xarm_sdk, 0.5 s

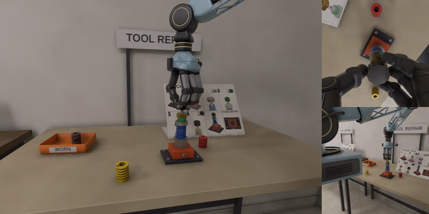R 696 365 1033, 0 0 -100, -73 -68 0, 38, tips 0 -26 175, 30 19 176, 0 35 179, -30 18 176. Camera 90 371 1124, 98 11 -18, 11 -99 1
arm.set_servo_cartesian([696.5, 364.8, 1032.9, 179.9, 0.2, -47.1])
arm.set_gripper_position(211)
arm.move_thumb(0.0, -26.1, 175.2)
arm.move_index(30.3, 19.4, 176.0)
arm.move_middle(0.0, 35.0, 178.9)
arm.move_ring(-30.3, 17.5, 176.1)

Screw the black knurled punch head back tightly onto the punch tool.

arm.set_servo_cartesian([696.6, 363.5, 1029.7, 179.9, 0.2, -47.2])
arm.set_gripper_position(128)
arm.move_thumb(0.0, -15.6, 171.7)
arm.move_index(30.3, 19.6, 176.1)
arm.move_middle(0.0, 17.0, 174.8)
arm.move_ring(-30.3, 17.1, 176.1)
